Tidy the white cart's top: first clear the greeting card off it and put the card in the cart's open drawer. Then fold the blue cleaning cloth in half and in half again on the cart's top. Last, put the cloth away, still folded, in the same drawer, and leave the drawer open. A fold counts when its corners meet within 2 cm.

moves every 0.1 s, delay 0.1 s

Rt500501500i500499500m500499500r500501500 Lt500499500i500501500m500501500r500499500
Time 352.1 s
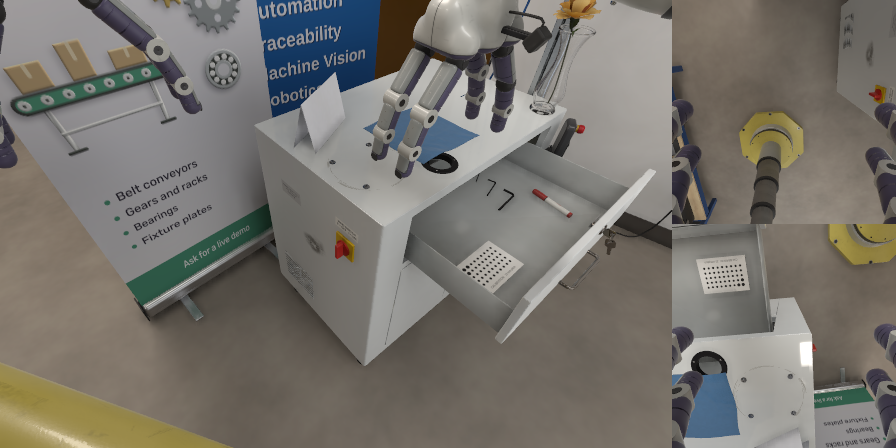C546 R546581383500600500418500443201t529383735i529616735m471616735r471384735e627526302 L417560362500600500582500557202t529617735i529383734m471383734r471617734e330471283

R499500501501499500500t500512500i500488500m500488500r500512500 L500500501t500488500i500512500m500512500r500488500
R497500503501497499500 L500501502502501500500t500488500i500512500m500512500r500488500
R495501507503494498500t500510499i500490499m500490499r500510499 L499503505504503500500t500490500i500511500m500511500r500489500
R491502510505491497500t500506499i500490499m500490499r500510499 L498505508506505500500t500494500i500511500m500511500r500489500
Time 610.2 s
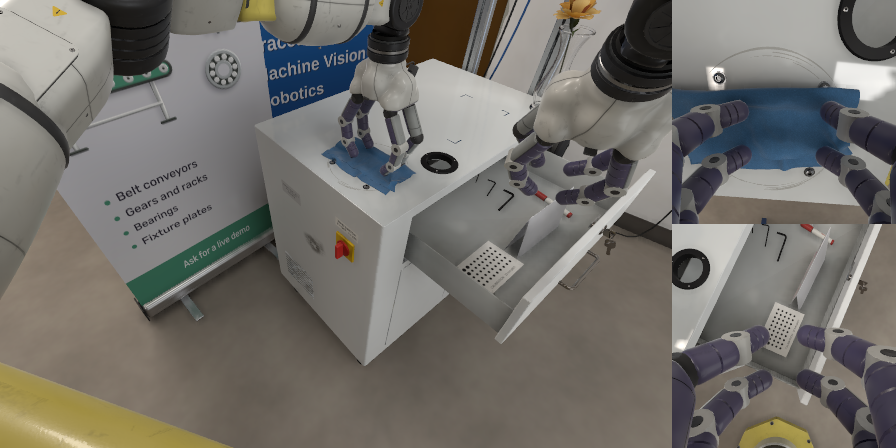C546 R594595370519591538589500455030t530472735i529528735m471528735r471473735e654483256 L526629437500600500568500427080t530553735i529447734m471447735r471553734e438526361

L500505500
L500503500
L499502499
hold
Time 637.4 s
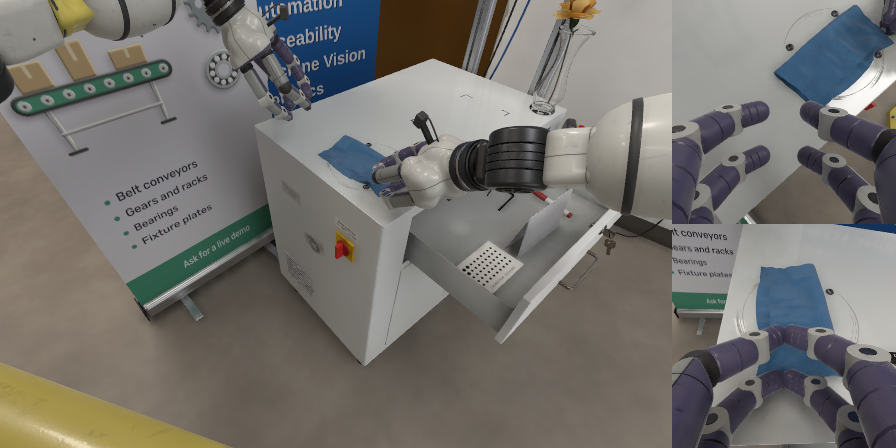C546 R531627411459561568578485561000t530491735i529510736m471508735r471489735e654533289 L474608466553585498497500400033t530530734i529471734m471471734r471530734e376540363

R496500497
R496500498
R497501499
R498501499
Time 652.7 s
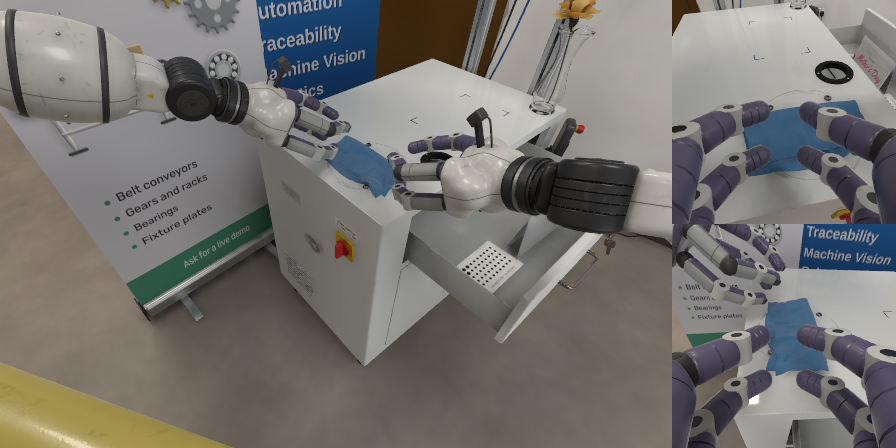C546 R538609396450541576581493558029t530473735i529527735m471527734r471472735e678552270 L498612438576550543546505412031t529529735i529471735m471471735r471529735e339531344

R504499496502500503500e508520492 L507505490500498497500e490529500
R505498495502500503500e508520492 L506503492501497497500e492529500
R504499496e507518492 L505504494501497496500e494516499
R502499496502500502500e507518492 L505504494502498496500e492533499
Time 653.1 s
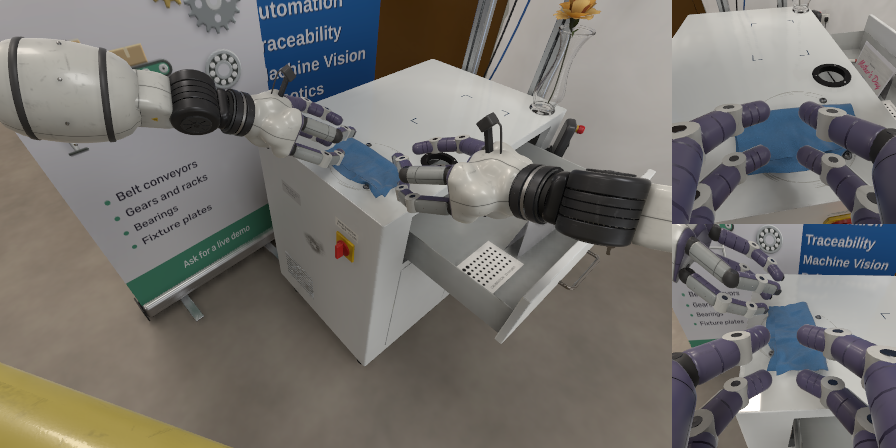C546 R540608394448538577582495557029t530473735i529527735m471527734r471472735e681558266 L500614434575547546550504414031t529528735i529471735m471471735r471529735e335543345

R503497495502501503500e505518493 L505503493502498496500e490542498
R505498494502501504500e508524488 L504508492501496496500e491544497
R506498493503500504500e508528486 L507507491502495495500e493544499
R507498491504500504500e510531483 L509507490503495494500
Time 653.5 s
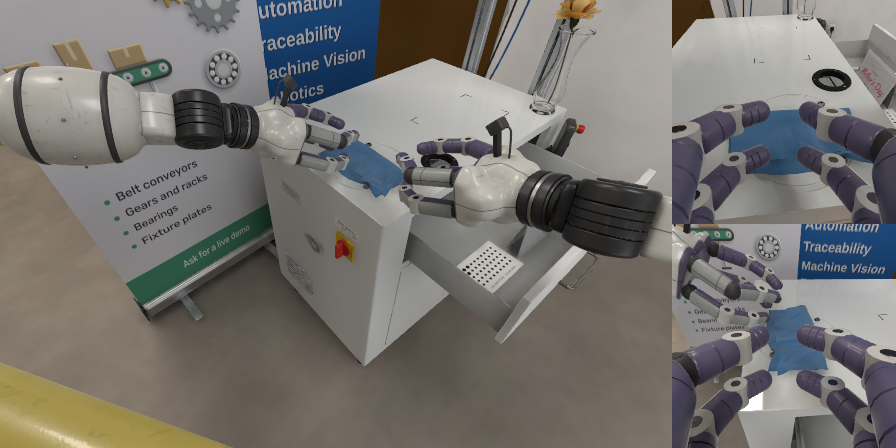C546 R542607392448534578582497556029t530473735i529527735m471527734r471472735e684566262 L502616432575543550555503416031t529528735i529471735m471471735r471529735e333556344

R507499491503500505500e508532483 L508509490502495494500
R505498493503500505500e506530485 L506508491502496494500
R504499495e504525488 L506506493502497495500e499534496
R502500497502500502500e502516493 Le500523497
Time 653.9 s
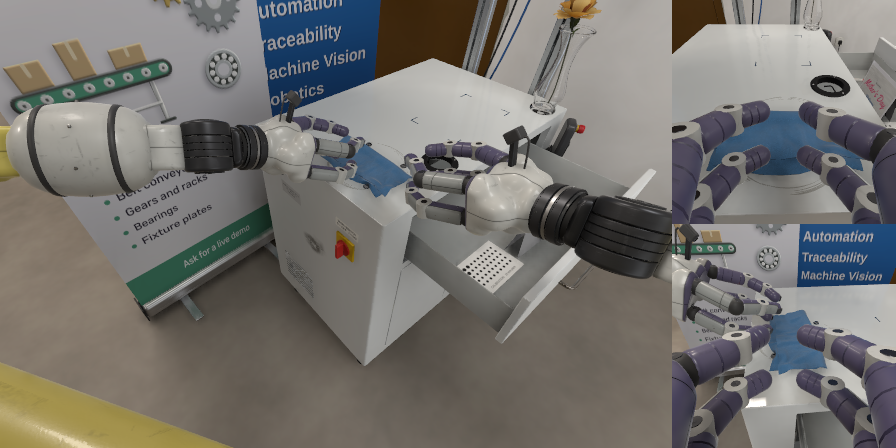C546 R544605388446528579583499556029t530473735i529527735m471527734r471472735e687576256 L506618428574537556561500420031t529528735i529471735m471471735r471529735e332571344

Re500509497 L501502499
R500501500
hold
L500502500
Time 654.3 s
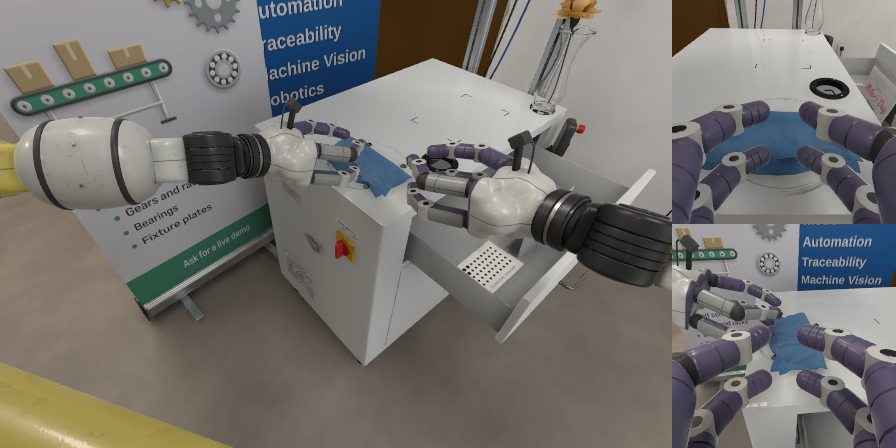C546 R545605388446526580583500556029t530473735i529527735m471527734r471472735e688581254 L506619427574535558562500421031t529528735i529471735m471471735r471529735e332577343

R500500500 L502506503e502510500
L504512505e505520500
L505517505e505526499
L504516504e505527498
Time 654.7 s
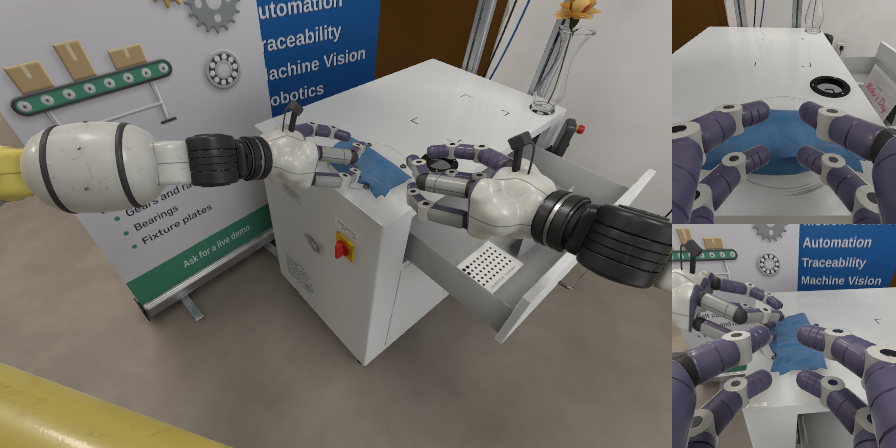C546 R545605388446526580583500556029t530473735i529527735m471527734r471472735e688581254 L507622428574535558562500421031t529528735i529471735m471471735r471529735e333581343

L502512502e502521497
L500505501e501514497
L499502500
hold
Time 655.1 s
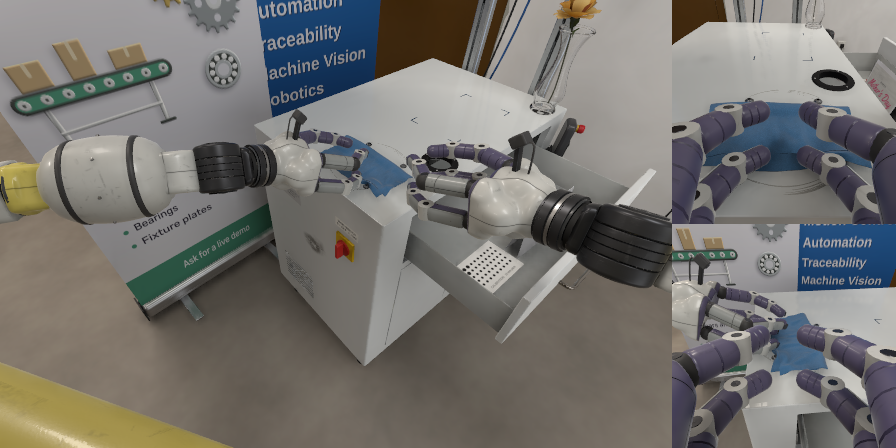C546 R545605388446526580583500556029t530473735i529527735m471527734r471472735e688581254 L508627429574534558561500421031t529528735i529471735m471471735r471529735e335589342

L500502500
hold
Lt500494500i500505500m500505500r500495500
hold
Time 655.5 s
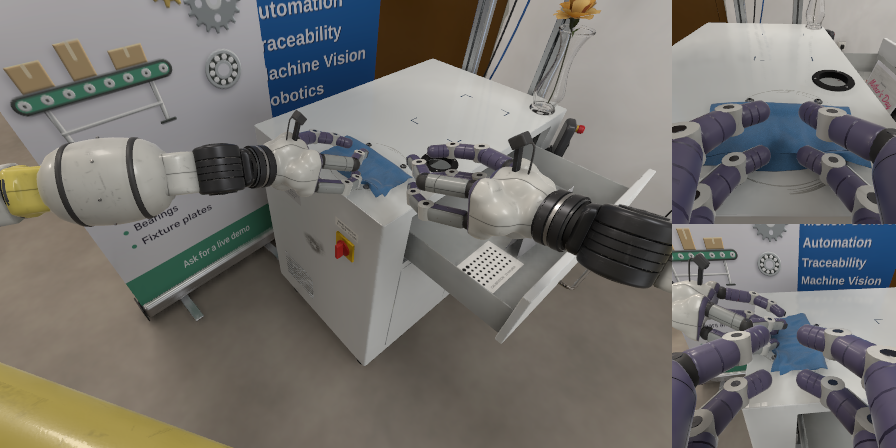C546 R545605388446526580583500556029t530473735i529527735m471527734r471472735e688581254 L508627429574534558562500421031t529528735i529471735m471471734r471529735e335590342

Lt500494500i500505500m500505500r500495500e500507498
Lt500494500i500506500m500505500r500495500
Lt500494500i500505500m500505500r500495500
Lt500494500i500506500m500505500r500495500
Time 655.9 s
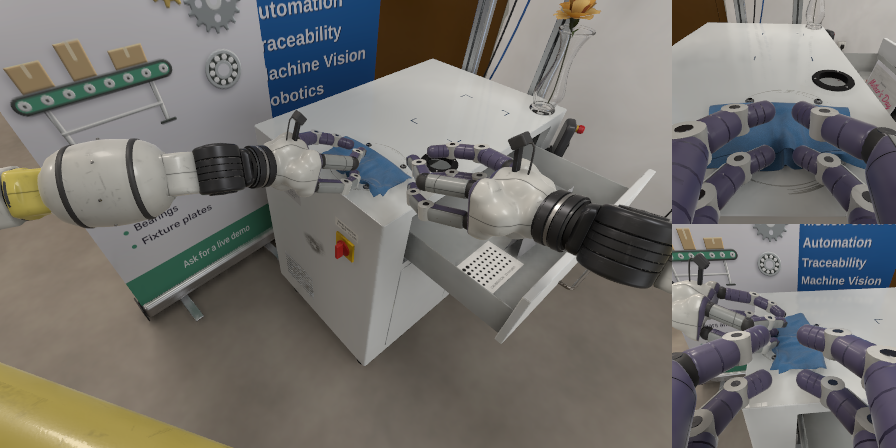C546 R545605388446526580583500556029t530473735i529527735m471527734r471472735e688581254 L508627429574534558562500421015t529519735i529479735m471478735r471523735e335591342

Lt500494500i500506500m500505500r500494500
Lt500494500i500506500m500505500r500494500
Lt500494500i500506500m500505500r500494500
Lt500494500i500506500m500505500r500494500
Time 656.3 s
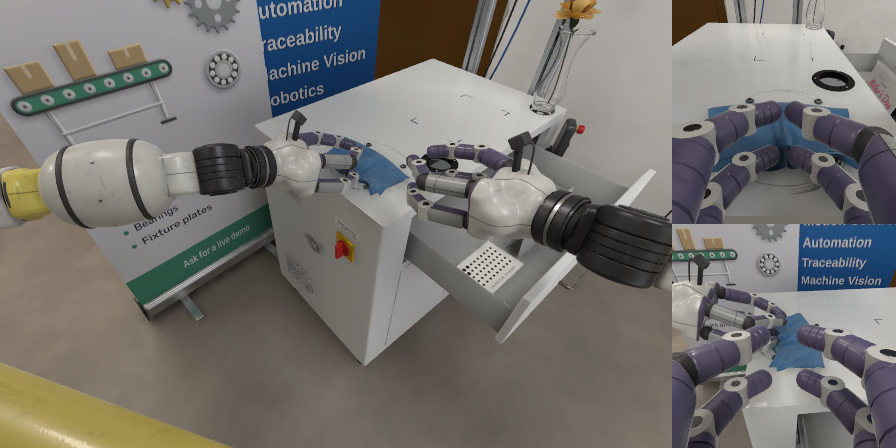C546 R545605388446526580583500556029t530473735i529527735m471527734r471472735e688581254 L508627429574534558562500421000t529511735i529486735m471483735r471516735e335591342

Lt500494500i500506500m500506500r500494500
Lt500495499i500507499m500506500r500494500
Li500508498m500506499r500493499
Li500505498m500503499r500496499
Lt500492497i500511496m500509496r500491496
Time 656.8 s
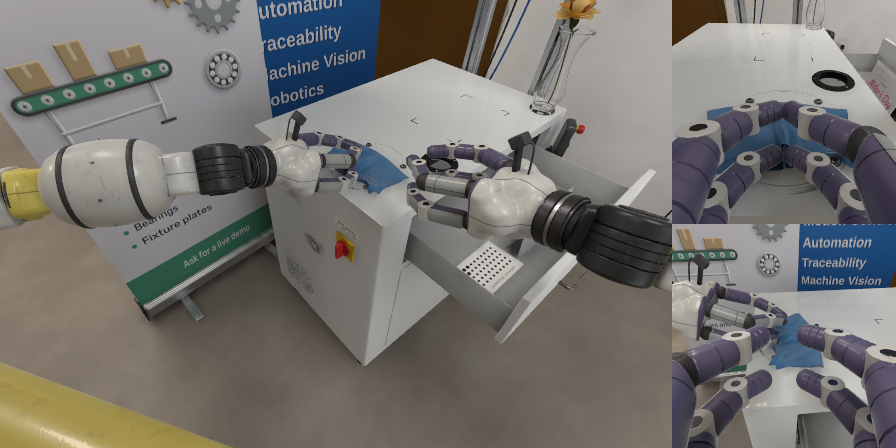C546 R545605388446526580583500556029t530473735i529527735m471527734r471472735e688581254 L508627429574534558562500421000t529508736i529488736m471487736r471512736e335591342

Lt500487494i500518492m500516493r500484492
Lt500483492i500525488m500523489r500477489
Lt500482492i500525488m500524489r500476489
Lt500483492i500525488r500476489
hold
L500501500
L501498501
L503494503e503502502
L505486506
L506480508
